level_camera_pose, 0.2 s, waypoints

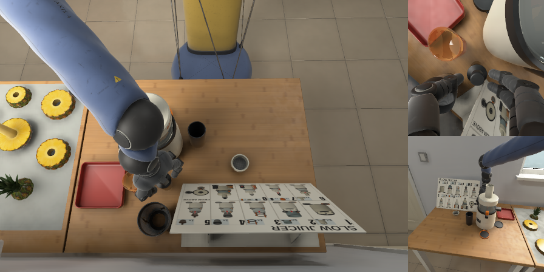R -137 756 145, 1 100 0, 66 -1 75, 52, tips 0 -38 177, 15 36 178, -15 36 178. Base. Camera 855, -1 94 35, 100 2 0
R466689286501600500566499575052t500500500i500500500m500500500 B500500500

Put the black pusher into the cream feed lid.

R466689286501600500566499575051t500502500i500498500m500498500
